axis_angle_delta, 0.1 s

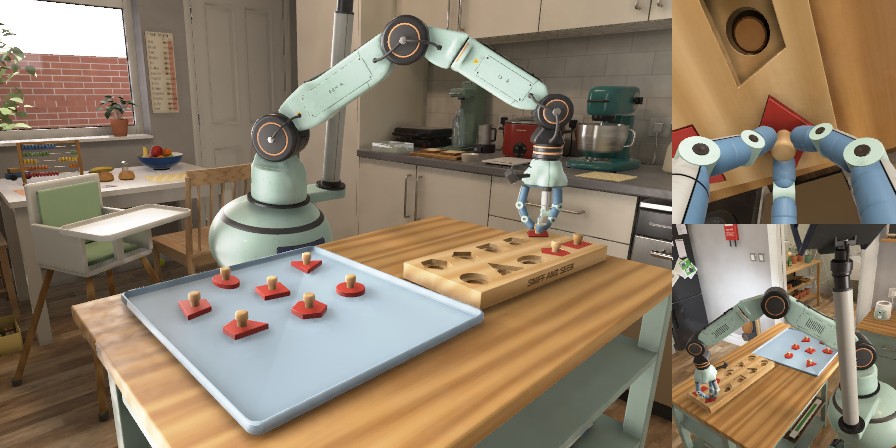R 479 368 939, 0 0 -100, -65 76 0, 13, tips 0 -15 146, 12 7 146, -13 7 146. Base. Camera 1022 -637 1224, -76 59 -26, 61 79 0

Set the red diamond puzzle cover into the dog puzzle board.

position: 0.0 0.0 -0.3; gripper: 0.0; thumb: 0.0 1.0 -0.5; index: -1.1 -0.8 -0.6; middle: 1.1 -0.7 -0.6
